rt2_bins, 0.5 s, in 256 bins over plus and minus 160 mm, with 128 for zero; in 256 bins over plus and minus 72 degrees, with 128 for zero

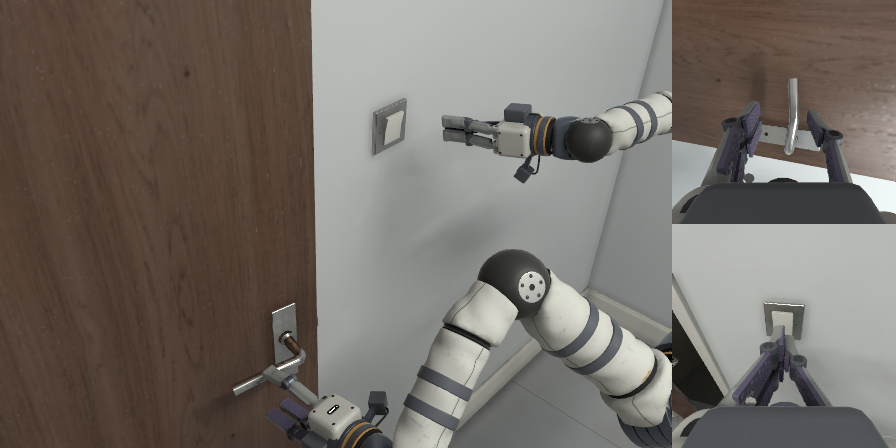R 525 73 1225, 96 21 -18, 21 -98 0, 0. L 434 564 1014, 98 -1 -18, 18 5 98, 60. Camera -100 990 1786, 58 -58 -57, -71 -70 0

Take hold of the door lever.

0 128 128 128 128 128 128 255 161 132 131 128 128 126 161
